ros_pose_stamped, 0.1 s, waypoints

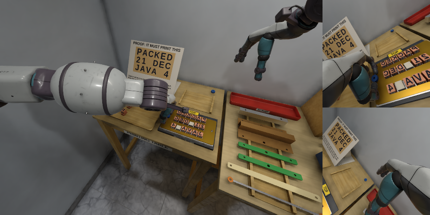R 685 -369 254, 0 0 -100, 100 0 0, 119, tips 21 -14 152, 30 130 154, 6 130 154. L 630 -52 30, 0 0 -100, -95 30 0, 11, tips 17 -35 133, 35 -79 135, 8 -55 90. Base. Head -3 46. Camera 243 -4 494, 70 -3 -72, -5 -100 0
right_pose: {position: {x: 0.6850, y: -0.3690, z: 0.2538}, orientation: {x: -0.707, y: -0.707, z: 0.001, w: 0.001}}
right_gripper: {position: 0.1190}
right_thumb: {thumb_x: 0.0213, thumb_y: -0.0135, thumb_z: 0.1519}
right_index: {index_x: 0.0299, index_y: 0.1296, index_z: 0.1536}
right_middle: {middle_x: 0.0057, middle_y: 0.1302, middle_z: 0.1545}
left_pose: {position: {x: 0.6303, y: -0.0518, z: 0.0296}, orientation: {x: 0.591, y: -0.806, z: 0.000, w: 0.001}}
left_gripper: {position: 0.0115}
left_thumb: {thumb_x: 0.0169, thumb_y: -0.0352, thumb_z: 0.1334}
left_index: {index_x: 0.0347, index_y: -0.0791, index_z: 0.1353}
left_middle: {middle_x: 0.0084, middle_y: -0.0549, middle_z: 0.0896}
base: {forward: 0.0000, left: 0.0000, turn_left: 0.000}
head: {pan: -0.050, tilt: 0.800}

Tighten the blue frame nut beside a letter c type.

right_pose: {position: {x: 0.6846, y: -0.3688, z: 0.2532}, orientation: {x: -0.707, y: -0.707, z: 0.000, w: 0.000}}
right_thumb: {thumb_x: 0.0213, thumb_y: -0.0134, thumb_z: 0.1520}
right_index: {index_x: 0.0300, index_y: 0.1295, index_z: 0.1536}
left_pose: {position: {x: 0.6305, y: -0.0518, z: 0.0299}, orientation: {x: 0.586, y: -0.810, z: -0.003, w: 0.001}}
left_gripper: {position: 0.0144}
left_thumb: {thumb_x: 0.0261, thumb_y: -0.0330, thumb_z: 0.1332}
left_index: {index_x: 0.0269, index_y: -0.0810, index_z: 0.1353}
left_middle: {middle_x: 0.0084, middle_y: -0.0549, middle_z: 0.0898}
base: {forward: 0.0001, left: 0.0001, turn_left: 0.000}
head: {pan: -0.053, tilt: 0.798}
